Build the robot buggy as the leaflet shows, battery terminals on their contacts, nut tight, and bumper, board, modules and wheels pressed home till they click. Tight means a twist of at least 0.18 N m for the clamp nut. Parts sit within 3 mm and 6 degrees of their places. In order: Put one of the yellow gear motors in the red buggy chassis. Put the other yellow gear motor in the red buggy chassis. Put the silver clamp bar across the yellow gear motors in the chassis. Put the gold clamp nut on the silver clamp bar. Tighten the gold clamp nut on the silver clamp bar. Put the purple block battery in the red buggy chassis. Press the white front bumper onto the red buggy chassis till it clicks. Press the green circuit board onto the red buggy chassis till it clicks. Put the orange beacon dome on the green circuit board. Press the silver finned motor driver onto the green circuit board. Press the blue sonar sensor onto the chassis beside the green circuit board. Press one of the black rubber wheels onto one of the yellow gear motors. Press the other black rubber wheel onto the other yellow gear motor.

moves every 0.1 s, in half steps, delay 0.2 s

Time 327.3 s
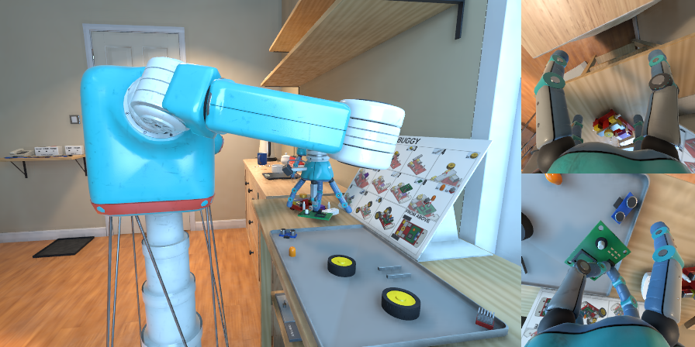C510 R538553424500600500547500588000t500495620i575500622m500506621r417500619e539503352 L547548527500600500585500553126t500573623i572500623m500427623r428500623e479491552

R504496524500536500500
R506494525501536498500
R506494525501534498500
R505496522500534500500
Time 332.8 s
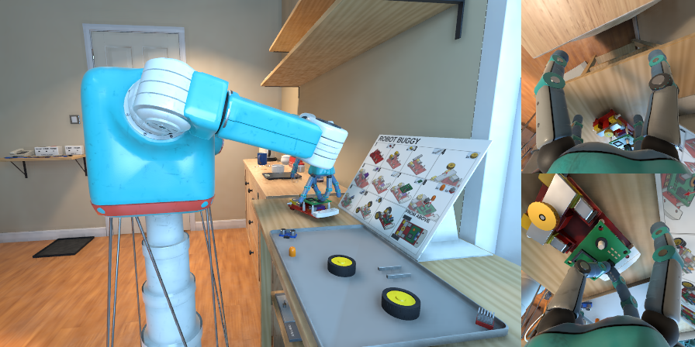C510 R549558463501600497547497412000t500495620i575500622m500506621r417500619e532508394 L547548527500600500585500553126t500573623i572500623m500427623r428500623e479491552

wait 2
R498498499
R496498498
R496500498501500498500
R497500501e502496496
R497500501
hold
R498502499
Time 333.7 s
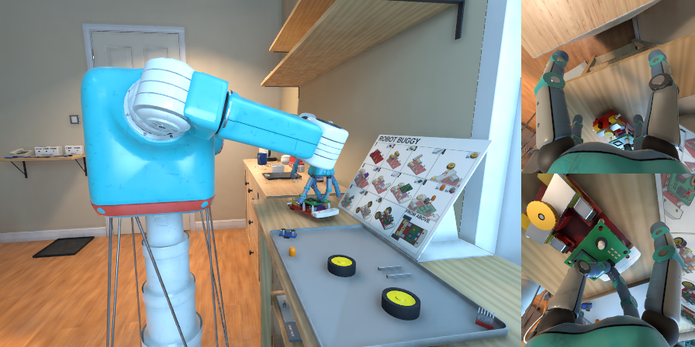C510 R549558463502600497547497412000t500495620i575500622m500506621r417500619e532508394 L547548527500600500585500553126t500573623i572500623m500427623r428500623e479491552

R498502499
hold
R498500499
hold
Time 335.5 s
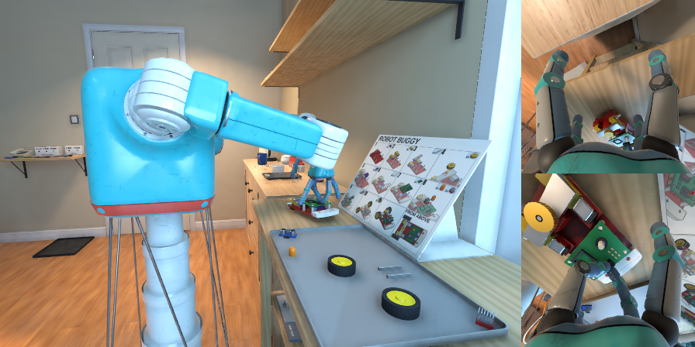C510 R549559463502600497547497412000t500495620i575500622m500506621r417500619e532508394 L547548527500600500585500553126t500573623i572500623m500427623r428500623e479491552

R498502499
hold
R497502501
R497504501
hold
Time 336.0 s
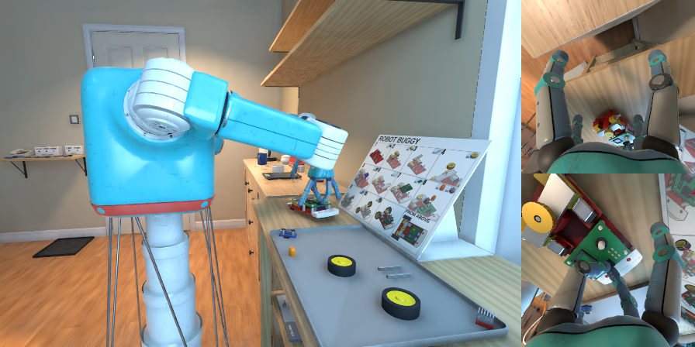C510 R549560464502600497547497412000t500495620i575500622m500507621r417500619e532509394 L547548527500600500585500553126t500573623i572500623m500427623r428500623e479491552

hold
hold
R498504499
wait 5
R498502499t500517486i502500499m500472475r497500498
R498500499t500507494i510500495m500485488r496500497
Rt500493501i514500492m500503499r492500494
Rt500488503i516500490m500510502r487500490
Rt500487504i513500491m500512503
Rt500486505
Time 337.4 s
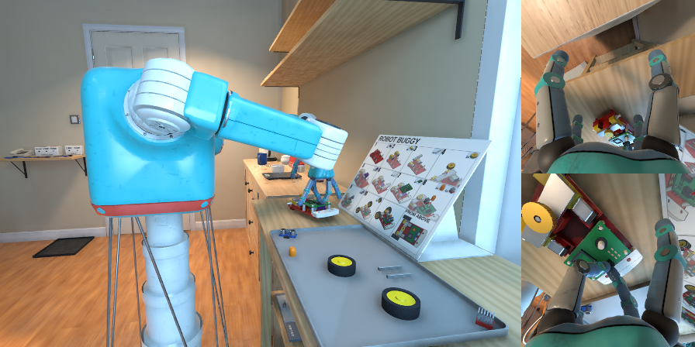C510 R549560464502600497547497412000t500494619i585500617m500507620r415500617e532509394 L547548527500600500585500553126t500573623i572500623m500427623r428500623e479491552

Rt500493502i505500496m500504501r497500497
Rr498500498
Rt500496502r499500499
Rt500497502
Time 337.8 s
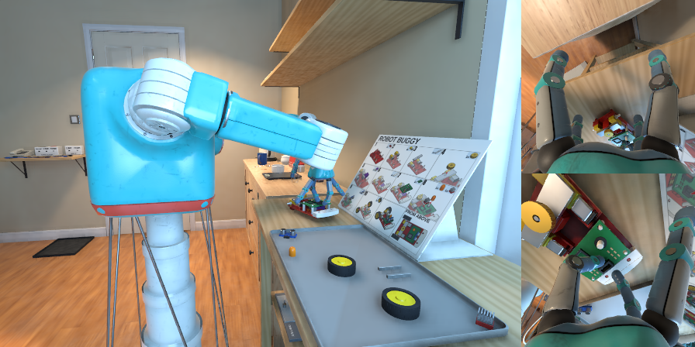C510 R549560463502600497547497412021t500483623i595500609m500517623r405500610e532509394 L547548527500600500585500553126t500573623i572500623m500427623r428500623e479491552

hold
R500496500
R500492500
R496490503500502500500
R494488504502506501500t500501500
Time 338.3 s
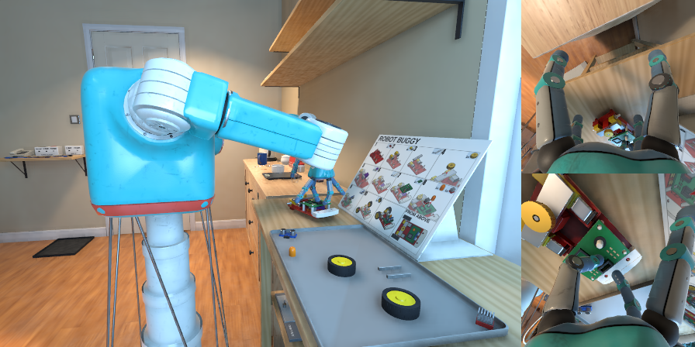C510 R549560464502600497547497412023t500481624i596500609m500517623r403500608e532508394 L547548527500600500585500553126t500573623i572500623m500427623r428500623e479491552

R493490505504510502500t500503499
R493494505504512502500
R492496507502512501500
R493496505502510501500
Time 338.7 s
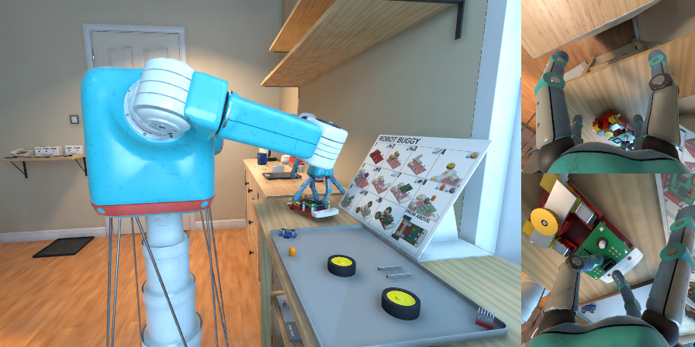C510 R548558465501600499542499409021t500483624i596500609m500517623r404500608e532509394 L547548527500600500585500553126t500573623i572500623m500427623r428500623e479491552

R496496505502508501500
hold
R497498501500502500500
hold
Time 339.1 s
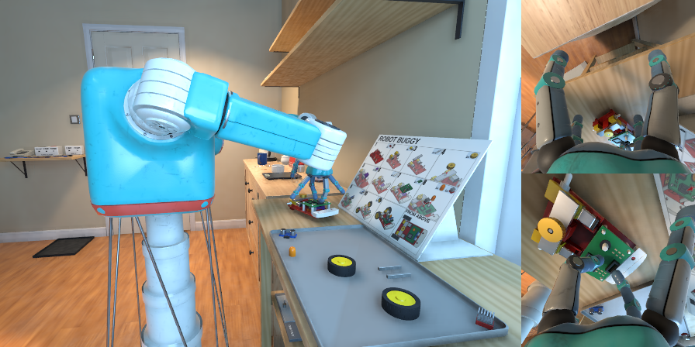C510 R547558466500600500536500407020t500483624i596500609m500517623r404500608e531509395 L547548527500600500585500553126t500573623i572500623m500427623r428500623e479491552

hold
hold
Rt500487499i494500505m500507499r507500506
R498496499i486500510m500509501r514500511
Rt500486500m500510501r514500510
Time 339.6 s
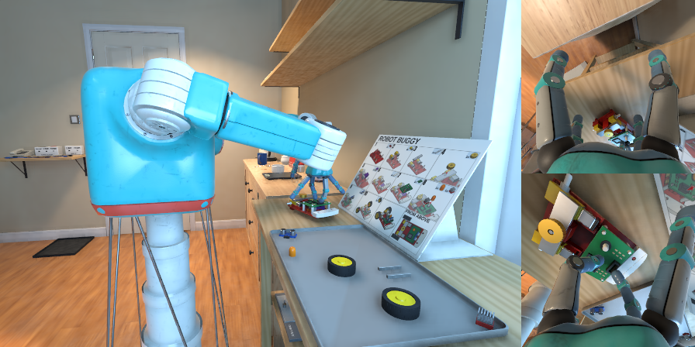C510 R547558466500600500536500407023t500481623i595500609m500517623r404500609e531509395 L547548527500600500585500553126t500573623i572500623m500427623r428500623e479491552

Rt500491500i485500509m500512501r515500510
Ri484500508m500511501r516500508
Ri484500507m500511500r516500507
Ri484500506m500511500r515500506
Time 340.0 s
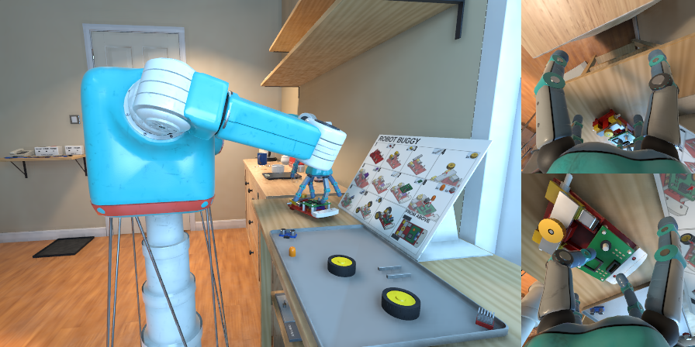C510 R547558466500600500536500407050t500467623i578500621m500530624r421500621e531509395 L547548527500600500585500553126t500573623i572500623m500427623r428500623e479491552

Rt500499500i483500505m500511499r514500505
Ri485500503m500512499r512500503
Ri488500502r509500502
Ri491500501r506500501
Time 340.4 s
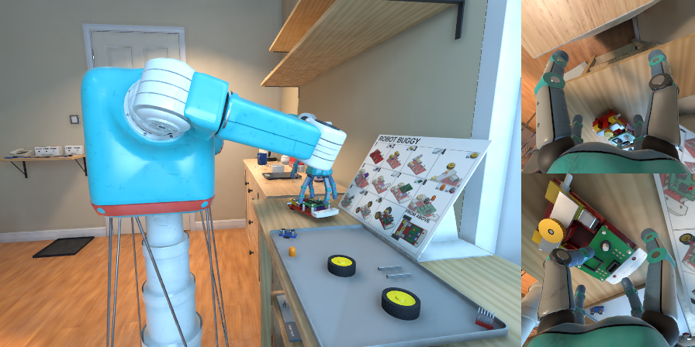C510 R547558466500600500536500407063t500465623i559500627m500542624r438500628e531509395 L547548527500600500585500553126t500573623i572500623m500427623r428500623e479491552

Ri492500500r506500500
Ri504500497r494500497
Ri495500499r505500500
Ri494500499r506500500
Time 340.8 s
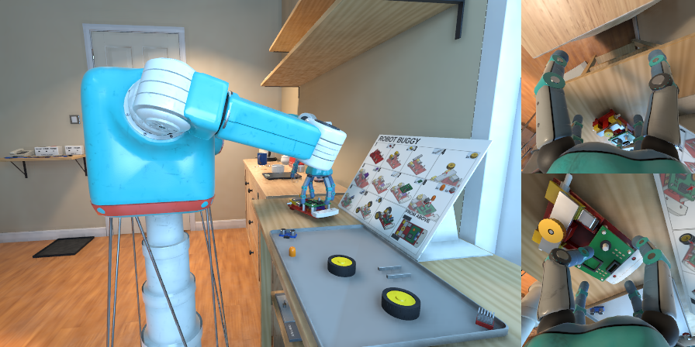C510 R547558466500600500536500407069t500465623i550500628m500547623r445500628e531509395 L547548527500600500585500553126t500573623i572500623m500427623r428500623e479491552

Ri490500500r510500501
Ri491500499r508500500
Ri493500499r506500499
Ri494500498r505500499
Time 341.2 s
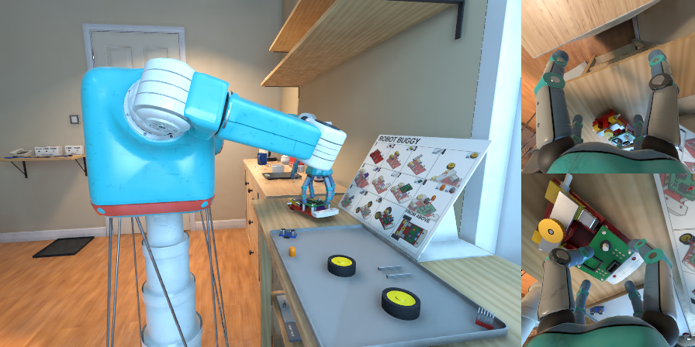C510 R547558466500600500536500407069t500465623i544500626m500547623r451500628e531509395 L547548527500600500585500553126t500573623i572500623m500427623r428500623e479491552

Ri495500498r505500499
Ri495500498r505500499
Rr505500498
Ri498500499r505500498
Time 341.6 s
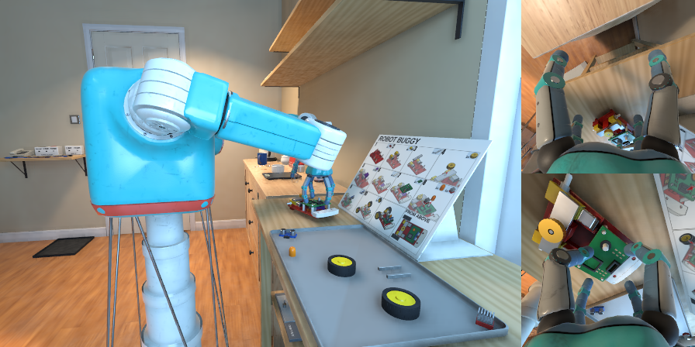C510 R547558466500600500536500407069t500465623i537500624m500547623r457500627e531509395 L547548527500600500585500553126t500573623i572500623m500427623r428500623e479491552

Rr504500498
Rr505500498
hold
R498498499
R497500501
R497502501
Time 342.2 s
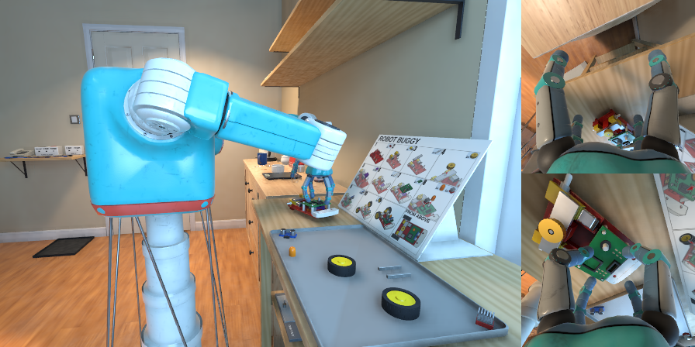C510 R547558466500600500536500407069t500465623i535500623m500547623r465500624e531509395 L547548527500600500585500553126t500573623i572500623m500427623r428500623e479491552

R497504501
R497504501
R497504501
R498506499
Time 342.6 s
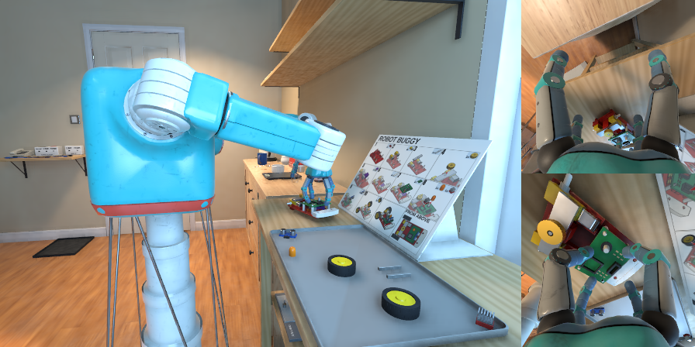C510 R547559466500600500536500407069t500465623i535500623m500548623r465500623e531510396 L547548527500600500585500553126t500573623i572500623m500427623r428500623e479491552

R496506498
R497508496
R499510497
R499510497i499500500
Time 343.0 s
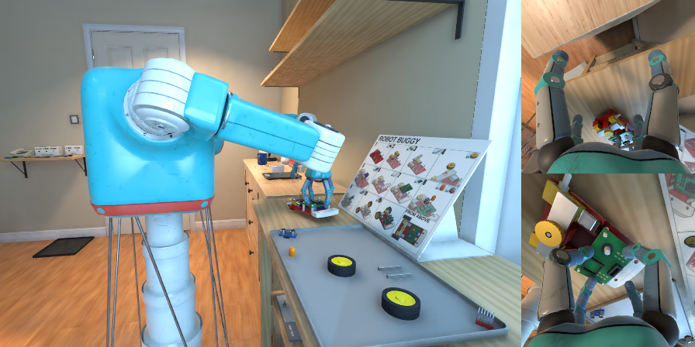C510 R547560466500600500536500407069t500465623i535500623m500548623r466500623e531510395 L547548527500600500585500553126t500573623i572500623m500427623r428500623e479491552

R499512497
R499514497i498500501
Rr500500501
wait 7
R497516496
hold
R499520497
R499522497
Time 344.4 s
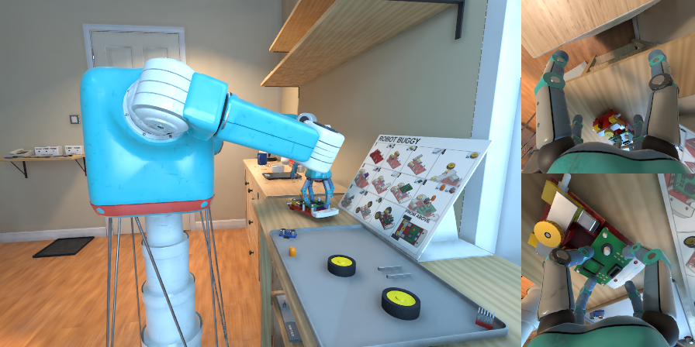C510 R547561466501600501536500407069t500465623i535500623m500548623r465500623e531510395 L546548527500600500585500553126t500573623i572500623m500427623r428500623e479491552

R496524498i500500501
R496526498i501500501r502500502
R496528498
R496530498i501500502r504500502
Rr506500502
R497532496i498500502r507500502
hold
R499532497
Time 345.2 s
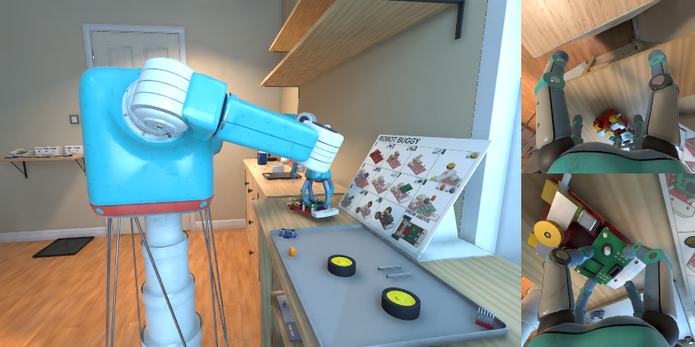C510 R547561466501600500536500407069t500465623i536500622m500548623r466500622e531510396 L546548527500600500585500553126t500573623i572500623m500427623r428500623e479491552

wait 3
R501528498
R500524500
R499518497
R499510497
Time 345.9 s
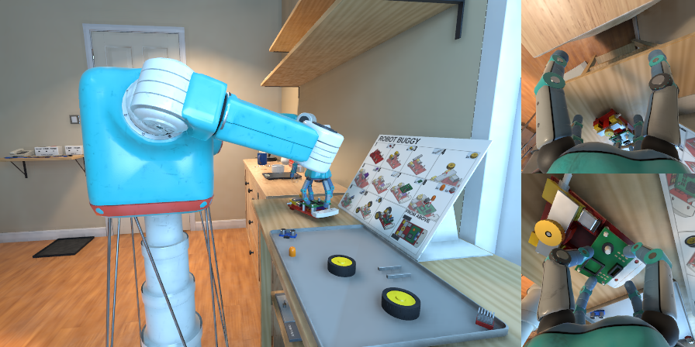C510 R547560466500600500536500407069t500465623i536500623m500548623r466500623e531510396 L546548527500600500585500553126t500573623i572500623m500427623r428500623e479491552

R499502497
R501496498i498500499r497500499
R501490498i496500498r494500498
R499484497
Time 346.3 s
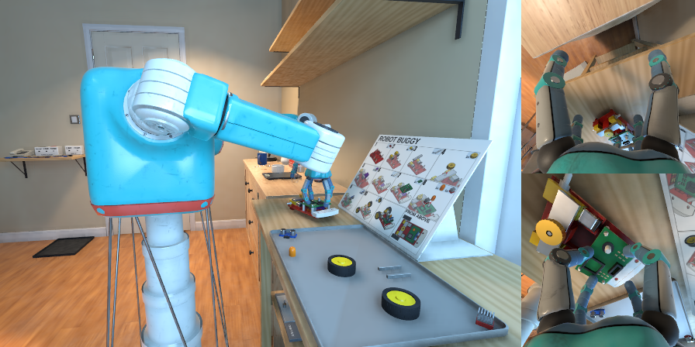C510 R547560466500600500536500407069t500465623i535500624m500548623r468500624e531510395 L547549527500600500585500553126t500573623i572500623m500427623r428500623e479491552

R498484499i500500499r497500499
R499490502i502500500r501500500
R499494502i502500501
R498496499
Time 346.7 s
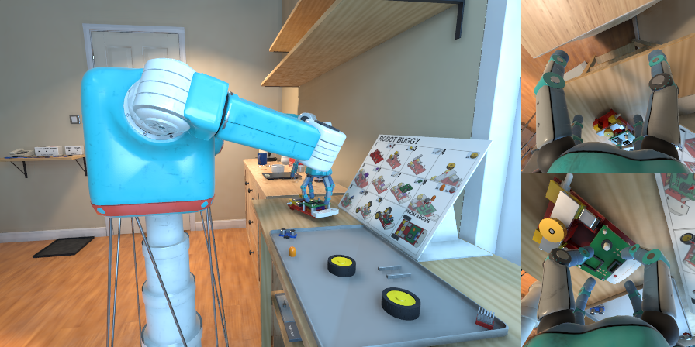C510 R547558466500600500536500407069t500465623i533500622m500548623r463500622e531509395 L547548527500600500585500553126t500573623i572500623m500427623r428500623e479491552

hold
hold
R499498497500498500500t500504500i525500502m500496500r476500502
R500498496500494500500t500512500i562500485m500488500r439500486
R502498492501492498500m500488500
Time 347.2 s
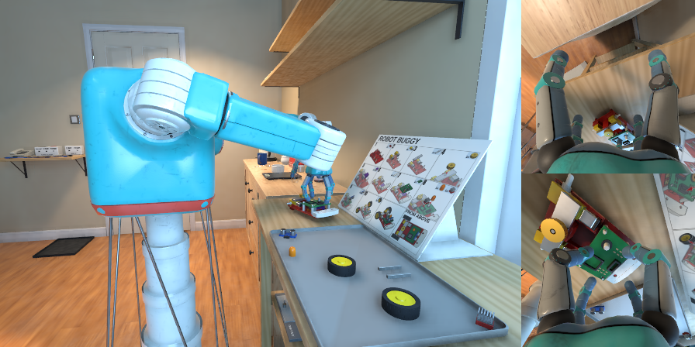C510 R547558466500600500536500407069t500465623i535500623m500547623r464500623e531509395 L547548527500600500585500553126t500573623i572500623m500427623r428500623e479491553

R503498490501490498500t500512500m500488500
R503498488500488500500t500506500m500488500
R503498490500490500500t500505500m500488500
R501498494500492500500t500504500m500488500
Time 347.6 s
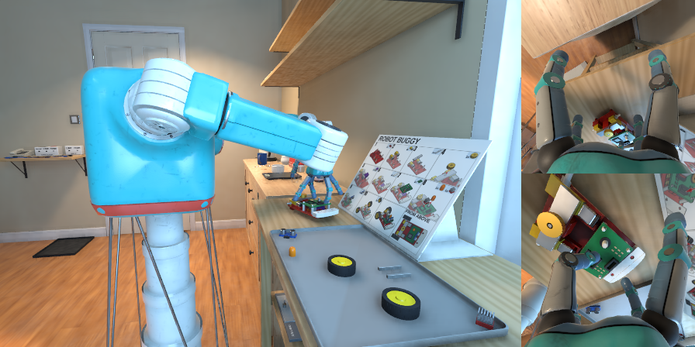C510 R548558464501600500542500409044t500478623i594500611m500535623r406500611e532509393 L547548527500600500585500553126t500573623i572500623m500427623r428500623e479491552

R500496496500494500500m500488500
Rt500503499m500496499e503492499
Rt500512494i497500503m500484493r502500501
Rt500501500i500500499m500496500r500500499
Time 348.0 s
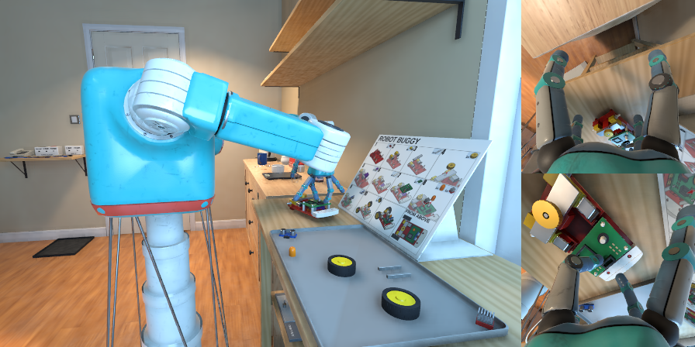C510 R548558463500600500547500412026t500483623i596500608m500522623r404500609e533509392 L547548527500600500585500553126t500573623i572500623m500427623r428500623e479491552

Rt500507497i498500502m500488495r501500501
Rt500494503i501500499m500504503r498500498
R498498499t500501500i501500499m500497499r499500500
Rt500494502i502500498m500504503
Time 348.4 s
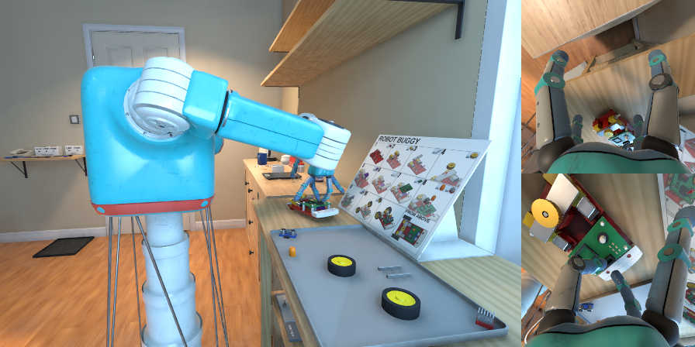C510 R548558463500600500547500412011t500489621i594500611m500513620r404500609e533508392 L547548527500600500585500553126t500573623i572500623m500427623r428500623e479491552

Rt500497501i502500498r499500499
hold
Ri503500497
hold
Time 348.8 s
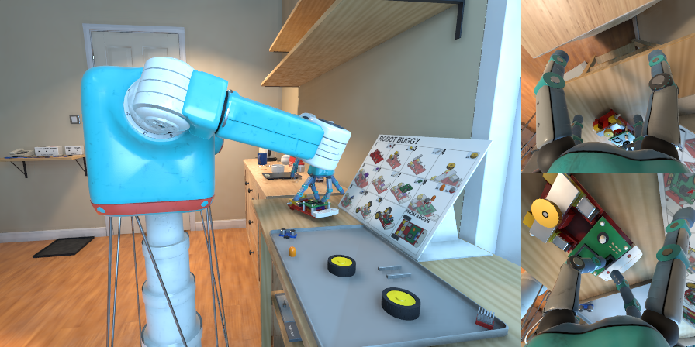C510 R548558463500600500547500412018t500484623i594500611m500516623r404500609e533508392 L547548527500600500585500553126t500573623i572500623m500427623r428500623e479491552

R500500500
R500502500i503500497
R497504501
R497504501
R498506499
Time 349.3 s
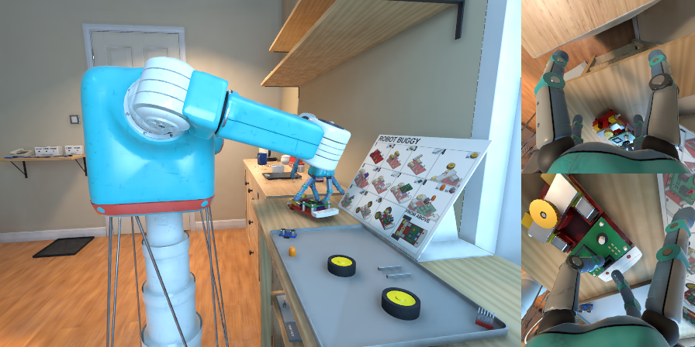C510 R549558463500600500547500412019t500484623i594500610m500516623r404500608e533509392 L547548527500600500585500553126t500573623i572500623m500427623r428500623e479491552

R498504499
R498502499
hold
Rt500499501
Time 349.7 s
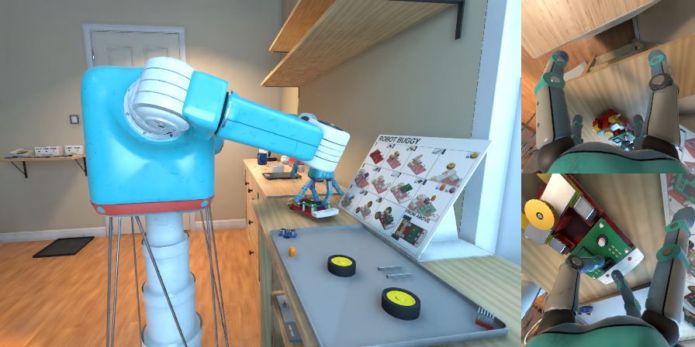C510 R548560463500600500547500412018t500484622i594500610m500516623r404500608e532509392 L547548527500600500585500553126t500573623i572500623m500427623r428500623e479491552

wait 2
Rt500504501i502500498m500496501
hold
Rt500505500m500495500
Rt500501499m500494499
Rt500500499m500494499
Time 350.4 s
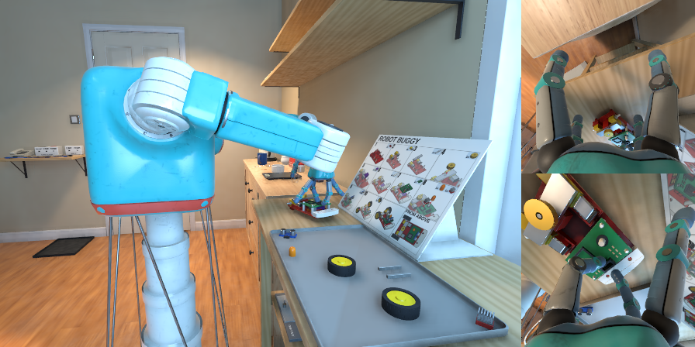C510 R548560463500600500547500412013t500487624i594500611m500514624r404500608e532510392 L547548527500600500585500553126t500573623i572500623m500427623r428500623e479491552

Rm500496500
Rt500512495i501500499m500486492r502500502
Rt500522487i499500501m500474480r505500504
Rt500527480i496500503m500466468
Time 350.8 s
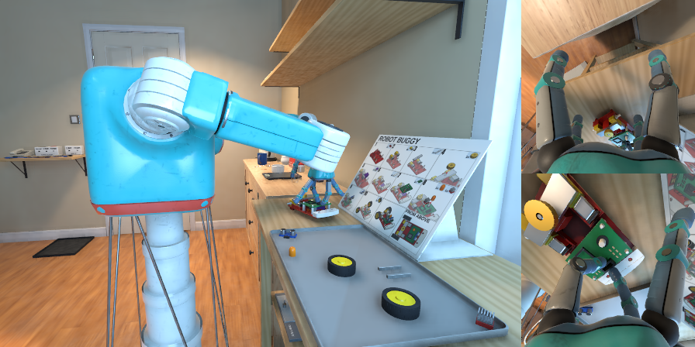C510 R549560463500600500547500412008t500488623i593500611m500510624r404500608e532510392 L547548527500600500585500553126t500573623i572500623m500427623r428500623e479491552

Rt500523483i495500504m500470473r505500504
Rt500519485i495500504r505500504
Rt500520485i495500504m500471474r505500504
Rt500521484m500471473r506500504
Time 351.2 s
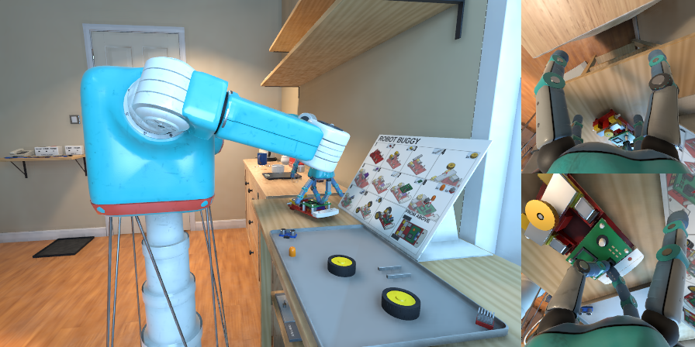C510 R549560463500600500547500412000t500494621i589500615m500506621r409500613e532509392 L547548527500600500585500553126t500573623i572500623m500427623r428500623e479491552

Rr506500504
Rr506500504
R497498501r506500503
R497496501
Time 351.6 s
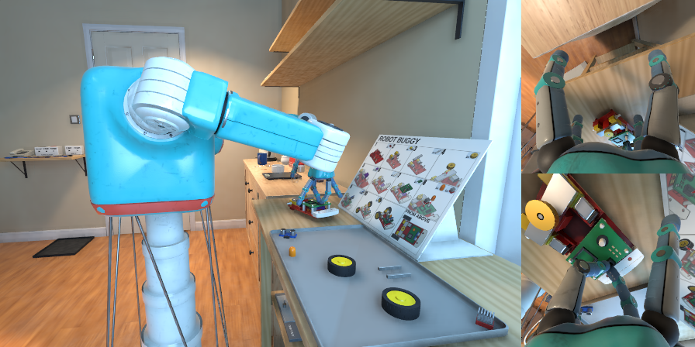C510 R549560463500600500547500412000t500494621i586500617m500506621r416500618e532509392 L547548527500600500585500553126t500573623i572500623m500427623r428500623e479491552

hold
R499494502r504500502
R498492499
R498490499
hold
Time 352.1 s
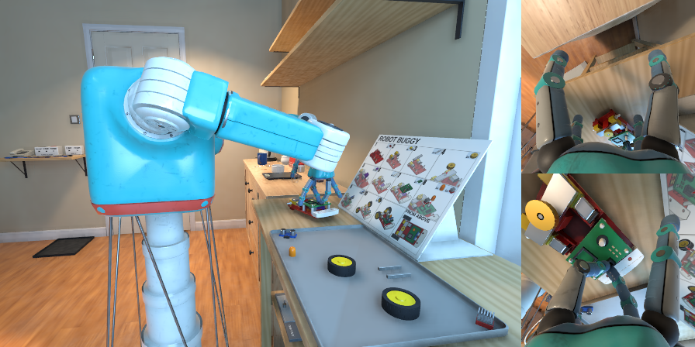C510 R548560463500600500547500412000t500494621i585500617m500506621r421500620e532509392 L547548527500600500585500553126t500573623i572500623m500427623r428500623e479491552

R498494499
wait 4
R498498499
hold
R498500499
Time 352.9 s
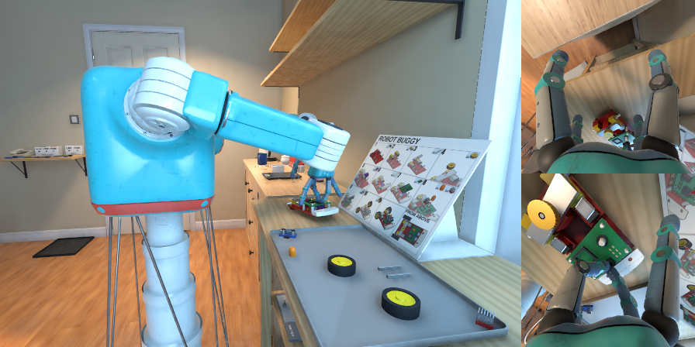C510 R548559463500600500547500412000t500494621i585500617m500506621r424500622e532509392 L547548527500600500585500553126t500573623i572500623m500427623r428500623e479491552

hold
R498500499
R498500499
hold
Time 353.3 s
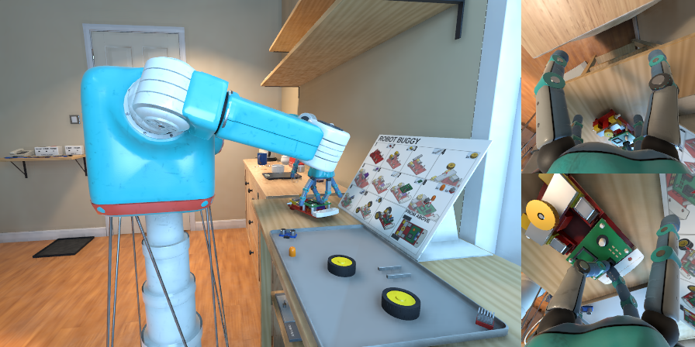C510 R548560463500600500547500412000t500494621i585500617m500506621r424500622e532509392 L547548527500600500585500553126t500573623i572500623m500427623r428500623e479491552

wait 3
R498500499
hold
hold
Rt500518486m500473476r499500499
Rt500508494i504500497m500486489r491500495
Rt500495500i507500494m500504499r488500493
Rt500490502i507500495m500511502r485500490
Rt500488503i507500495m500513503r487500491
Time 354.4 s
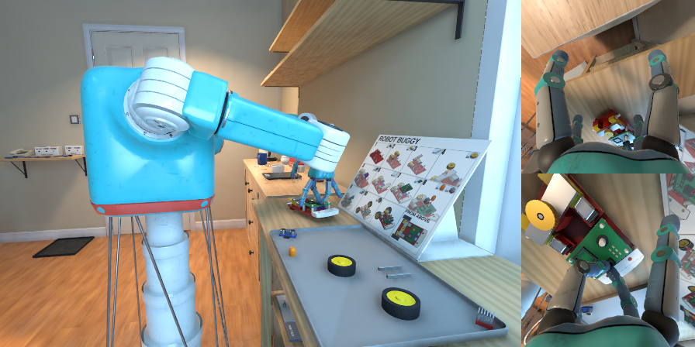C510 R549560463500600501547500412000t500494621i586500617m500506621r420500620e532510392 L547548527500600500585500553126t500573623i572500623m500427623r428500623e479491552

Rt500488504i506500495m500510503r490500493
Rm500504501
Rt500497501i503500497
hold
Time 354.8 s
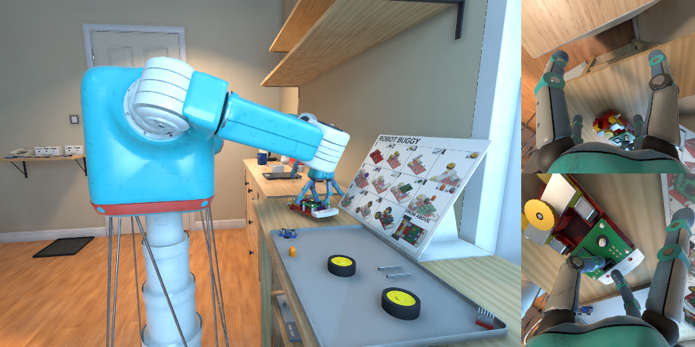C510 R548560463500600500547500412019t500484622i594500611m500517623r405500609e532510392 L547548527500600500585500553126t500573623i572500623m500427623r428500623e479491552

Rt500498501r499500499
Ri503500497
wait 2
R497492501t500498502
R496486500
R496478500500498500500
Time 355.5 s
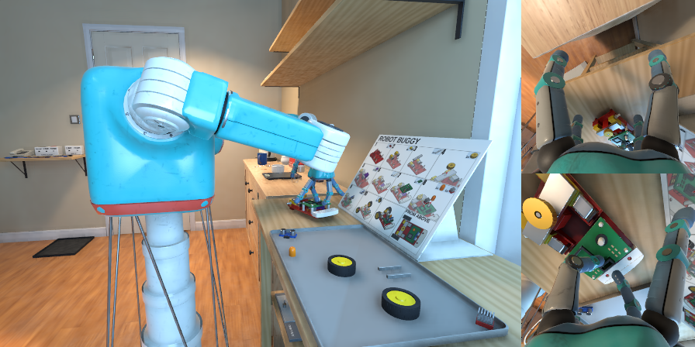C510 R548560463500600500547500412021t500483623i594500611m500517623r405500609e532509392 L547548527500600500585500553126t500573623i572500623m500427623r428500623e479491552

R497474496500494500500t500501499
R495472493500488500500t500502499
R493470488500484500500
R493474488498484499500
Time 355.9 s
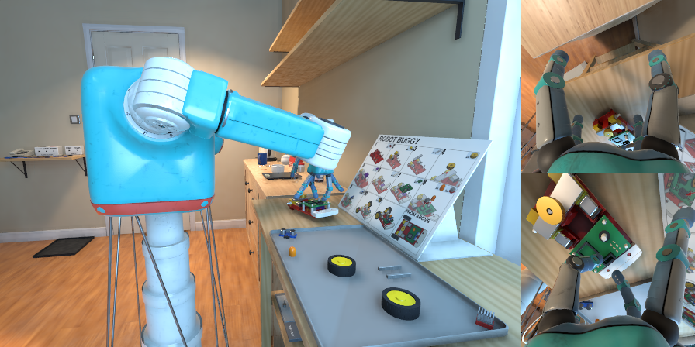C510 R548555463500600500552500414021t500482624i594500611m500517623r405500609e533508391 L547548527500600500585500553126t500573623i572500623m500427623r428500623e479491552

R494478490500484500500
R495482491500488500500
R496486494500494500500
hold
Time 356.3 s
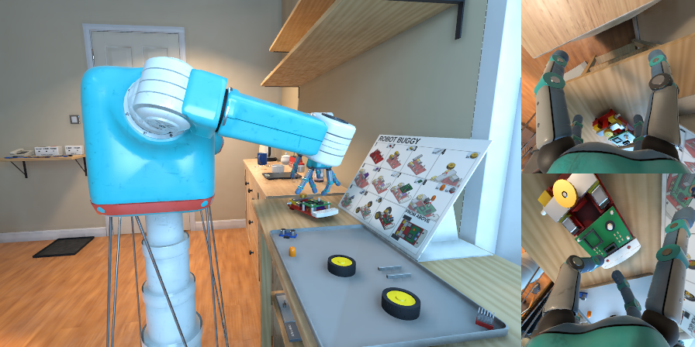C510 R547550460500600500561500421020t500483623i594500611m500517623r405500609e535506389 L547548527500600500585500553126t500573623i572500623m500427623r428500623e479491552

R498496499
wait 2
Rt500497501i502500498m500502501r500500499
Rt500484505i497500503m500516505r505500504
Rt500465505i488500508m500536505r513500509
Rt500453500i481500511m500549500r518500511
